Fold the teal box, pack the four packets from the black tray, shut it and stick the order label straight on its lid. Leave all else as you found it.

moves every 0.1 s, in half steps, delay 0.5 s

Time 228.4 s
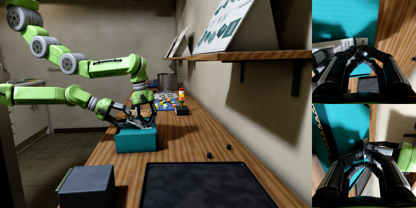C512 R469559464589545505545411503000t518495646i518506646m482506646r482495645e342517433 L488565464517598500598483506000t518504646i518494646m482494646r482503646e405500490

Rt500501500i500499500m500499500r500501500
Rt500499500i500501500m500501500r500499500
Rt500498499i500501499m500501499r500498499
Rt500498499i500502499m500502499r500498499
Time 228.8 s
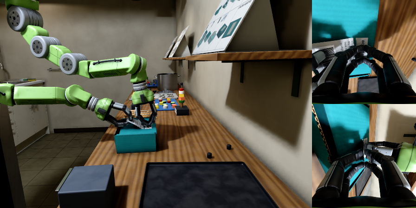C512 R469559464589546505545411503000t518495646i518506646m482506646r482495645e342517433 L488565464517598500598483506000t518504646i518494646m482494646r482503646e405500490

Rt500497500i500503500m500503500r500497500
Rt500492501i500507501m500507501r500492501
Rt500491501i500507501m500507501r500491501
Rt500492500r500491501
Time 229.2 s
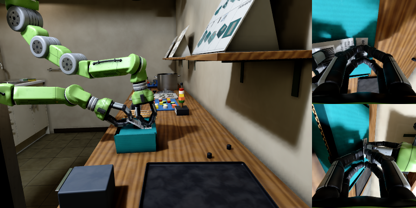C512 R468559464589545505545411503000t518493646i518507646m482507646r482493646e342517433 L488565464518598500598483506000t518504646i518494646m482494646r482503646e405500490

Rt501495500r500493501
R493496501
R482492499i500498499m500498499r500499500
R474488500t500506498i500491497m500491497r500509497
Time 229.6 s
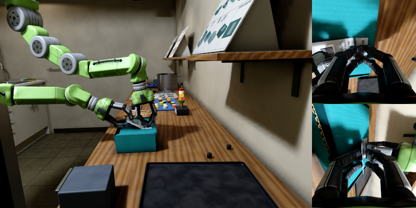C512 R468559464589545505545411503008t518487646i518512646m482512646r482488646e342517433 L488565464518598500598482506000t518504646i518495646m482494646r482504646e405500490

R470488498t500512496i500484494m500484494r500518494
R468488498t500515495i500482492m500482492r500520492 Li500531480
R462488497t500506498i500492497m500492497r500509497
R456488497t500500501i500501501m500499500r500500501
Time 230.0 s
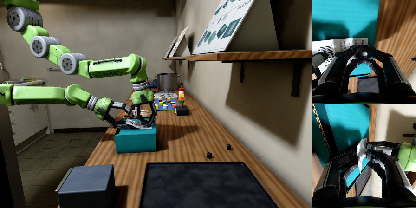C512 R468558464589545505545411503019t519480647i518515647m482515647r482480647e341517433 L488565464517598500598483506000t518504646i518494646m482494646r482503646e405500490

R453490496t500498501i500502502m500500501r500498502
R463492496t500498501i500503502m500501501r500497502
R480496498t500500501m500501501r500499501
R494498499t500500501i500502501m500502501
